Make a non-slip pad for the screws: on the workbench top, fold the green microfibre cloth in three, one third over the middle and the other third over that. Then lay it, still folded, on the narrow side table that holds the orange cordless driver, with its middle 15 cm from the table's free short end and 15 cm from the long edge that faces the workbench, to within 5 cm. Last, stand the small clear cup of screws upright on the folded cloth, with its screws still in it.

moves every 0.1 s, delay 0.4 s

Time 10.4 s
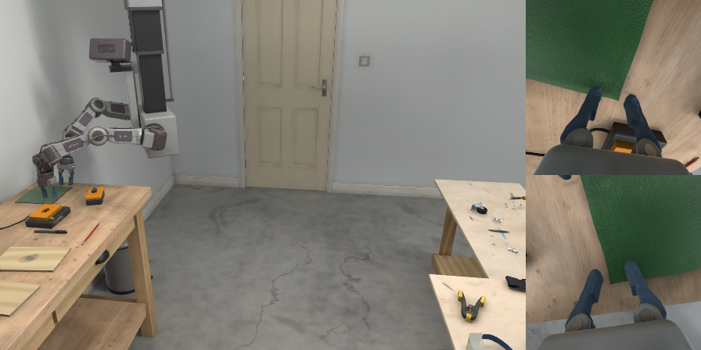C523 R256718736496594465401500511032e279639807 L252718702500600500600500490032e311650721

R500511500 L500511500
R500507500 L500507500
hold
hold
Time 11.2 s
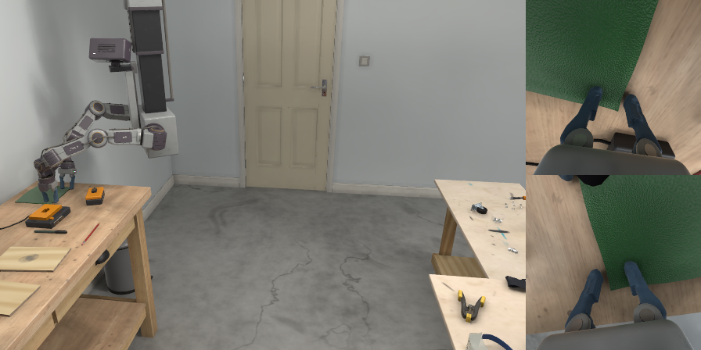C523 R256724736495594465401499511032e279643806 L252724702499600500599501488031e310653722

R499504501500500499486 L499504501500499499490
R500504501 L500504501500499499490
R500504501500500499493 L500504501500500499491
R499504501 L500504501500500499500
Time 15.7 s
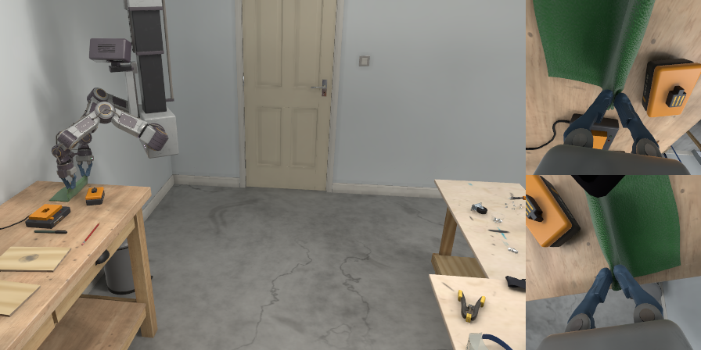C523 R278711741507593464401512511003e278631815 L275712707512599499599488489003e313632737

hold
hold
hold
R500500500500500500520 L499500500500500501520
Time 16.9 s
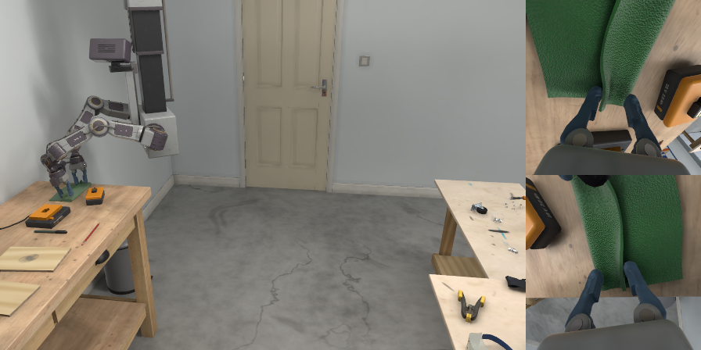C523 R271719742519591463404524510032e273639815 L267719708525597497596475489032e310643729

R461499506502500514500 L460498504502500514500
R464503506501500511500 L463504503501500511500
R475504504501500507500 L474505503501500508500
R486503502
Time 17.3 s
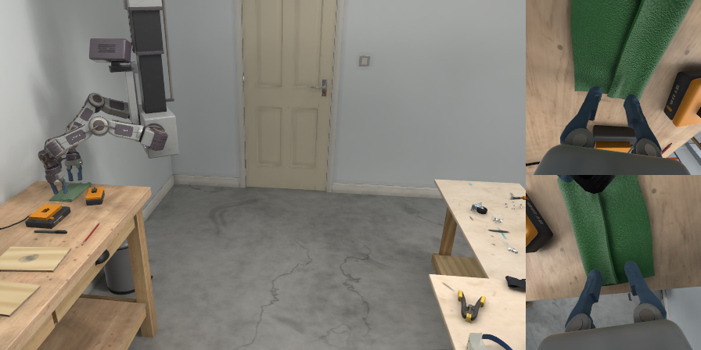C523 R262715744506593464401510511032e276634815 L259715709510599499599490489032e311642729

hold
hold
hold
hold
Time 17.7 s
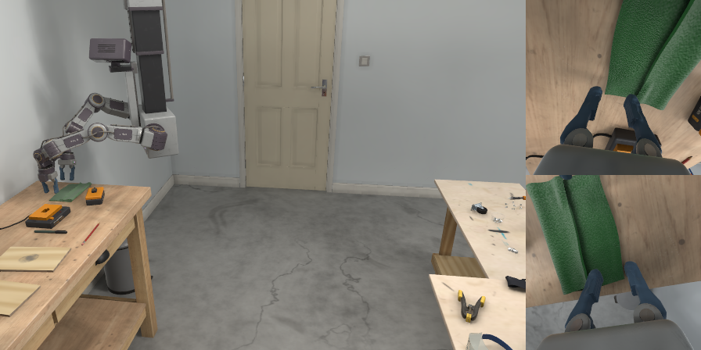C523 R253715745497594465401501511032e276635814 L249716710501600500599499489032e310648726

R502511500500501501500 L501511501
R503521500e495513498 L502521502500501500500
R503525500500501500500 L502525502
R502521500500501500500 L501521501
R500514500 L500514501500501500500
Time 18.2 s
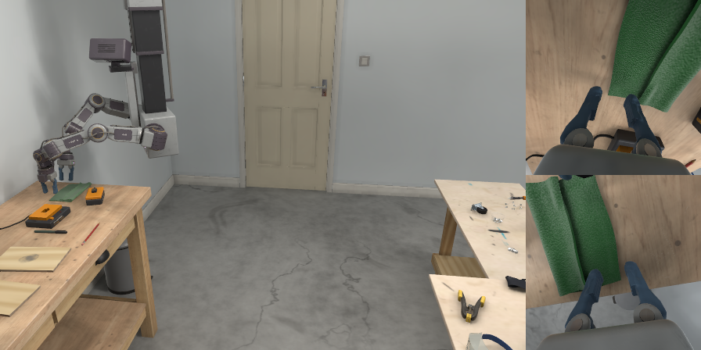C523 R252716745496594465401500511032e276635814 L249717710500600500599500489032e309648726

R500509500500501500494 L500509500500501500493
R501505500 L501505500
R502504500500500500487 L503504500500500500487
R503504500 L504504500
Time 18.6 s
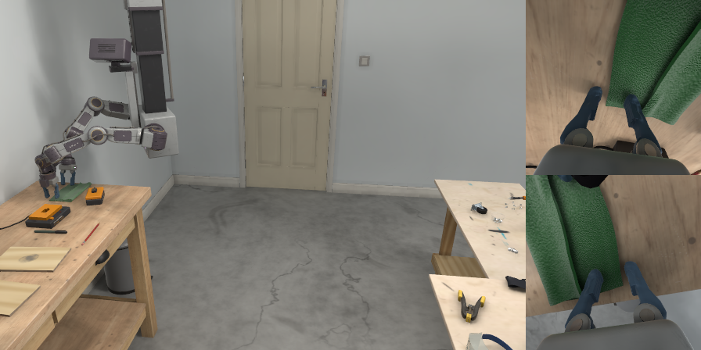C523 R253723745496594465401500512032e274640813 L249724711500600500599500488032e309652727

R503504500500500501490 L503504500500500500487
R503504501 L503504501
R503504501501500500492 L503504501500500501492
R504504501501500500500 L503504501
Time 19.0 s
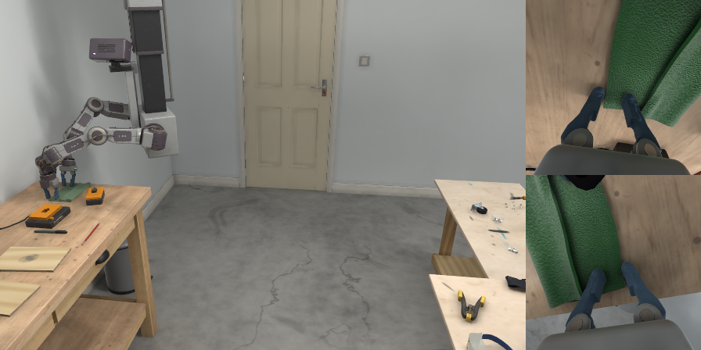C523 R254724744496593465401501512020e274640813 L250724710500600500599500488020e309651727

R503504501501500500495 L503503501
R503504501 L503503501500500500495
R503503501 L504503500
hold
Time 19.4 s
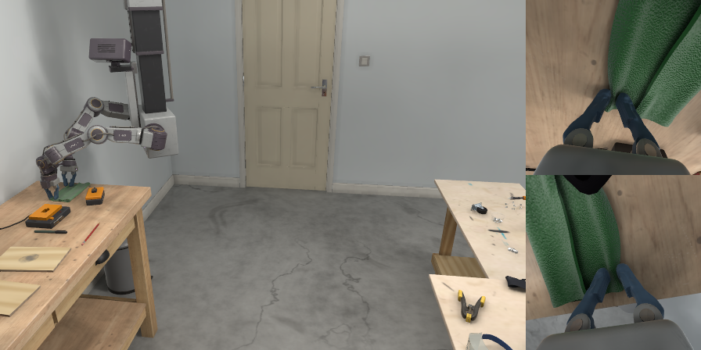C523 R255724744496594465401501512007e274640813 L251724710500600500599500488006e309650728

hold
R503504501500500500500 L503503501
hold
hold
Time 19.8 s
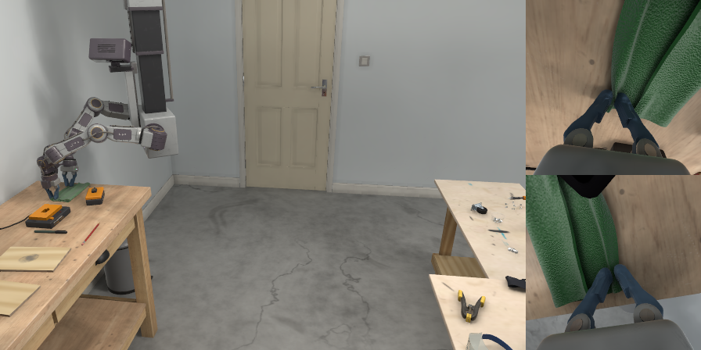C523 R255724744496594465401500512004e275640813 L251724710500600500599500488003e309649728

hold
hold
hold
R505492501501500501500 L506492500501500501500
R509481500501500503500 L509481500501500503500
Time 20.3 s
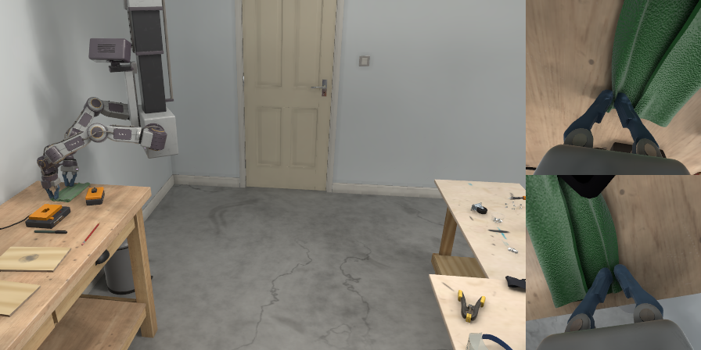C523 R255724744495593465401500512004e275640813 L251724710500600500599500488003e309649729

R515469499501500505500 L515470499501500505500
R520464497501500507500 L519464497501500507500
R528467496501500509500 L528467496502500509500
R535475495502500511500 L536474495502499511500e520453524
R538491495502500512500 L539489495502499512500e521459518
R537505495502500513500 L537503495501499512500e519468508
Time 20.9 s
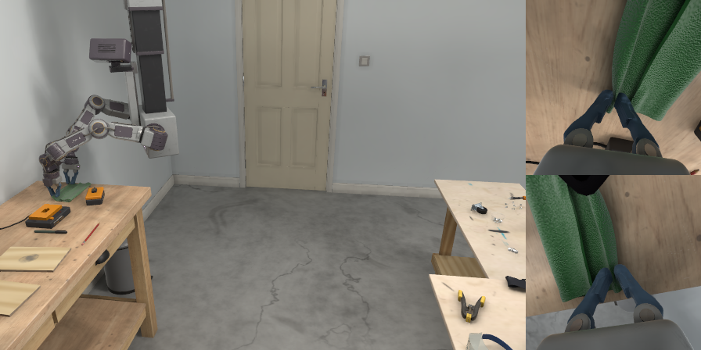C523 R258718744492593465401496512004e278633813 L254718710496600500599504487003e311639733

R530517496502500511500 L531516496501500510500e513481498
R523521497501500508508 L523520497500501507510e507490493
R513516498 L514516498500501504500e503496492
R507509499 L507509499500500502500
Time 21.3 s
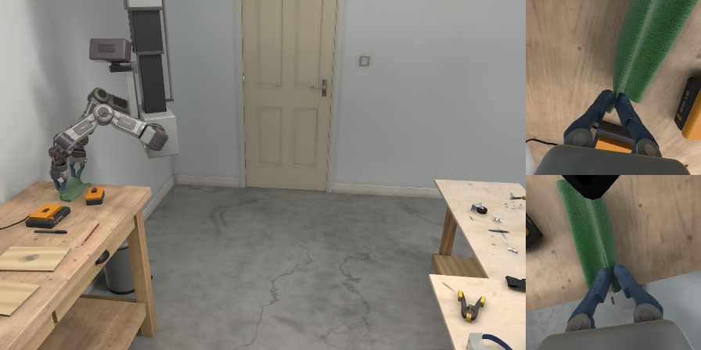C523 R269711743481592467402484512004e285626810 L265711709484599502598517488003e317626739

R502504500
hold
L500500500
R501500500500500500520 L500500500500500500519
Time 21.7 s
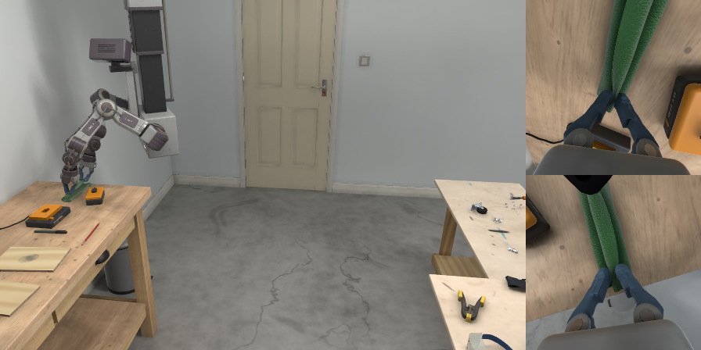C523 R276716742473591468404476512012e289628805 L272717708476597503596524488007e318623737

R505500499 L504500499
R509500499 L509500499e504495497
R512495498500500497500 L512495498499500497500e508491496
R512489499500501493528 L512489498499499493512e511488495
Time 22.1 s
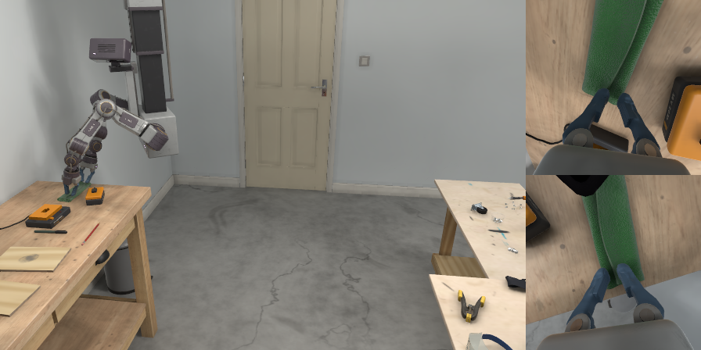C523 R276717742473591468404475512012e289628805 L272717708476597503596525488014e319623737

R507481500499508487500 L507481499500492488500
R501477502498518482500 L501477499502482485500
R496482503498530481500 L496482500504470486500
R494490504498540482500 L494490499505459488500
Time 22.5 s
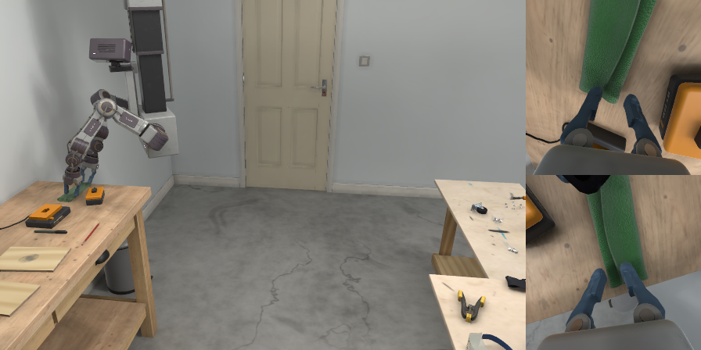C523 R279716741474591468403477512029e289627805 L275717707477597503597523488033e321621736

R493498505500546483500 L493498499506453491500
R493502506500549484500 L493501499506450492500
R493503506501550484500e491516496 L493503499506449493500
R493504506501550485500e490517496 L492503500505449493500
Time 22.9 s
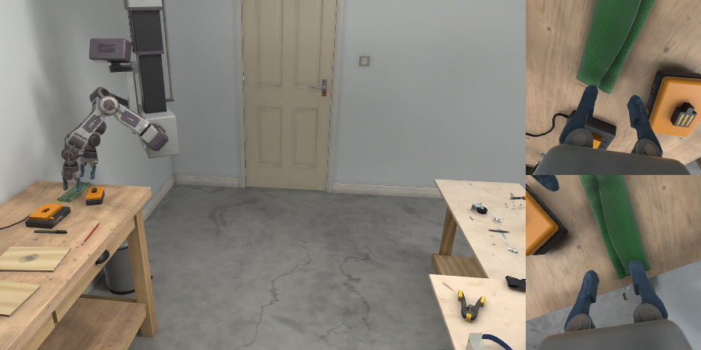C523 R279710742484594470406494533045e286626809 L276710707491600502599509509044e322619734

R494504506501550484500 L492503500505449493500
R494504506501550484500 L492502500505449493500
R494504505501550484500 L492503499506450493500
R494504505501546485500 L493503499506453493500
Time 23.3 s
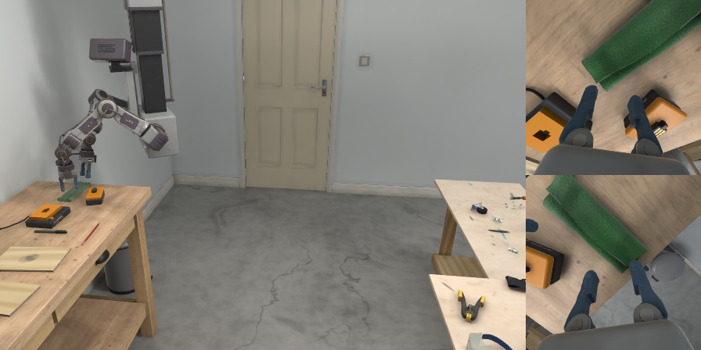C523 R277710744487597478436509577045e283631808 L273711707498600505580499560044e322621728

R496502503501533490500 L495502499504466495500
hold
R500501501500507498500
hold
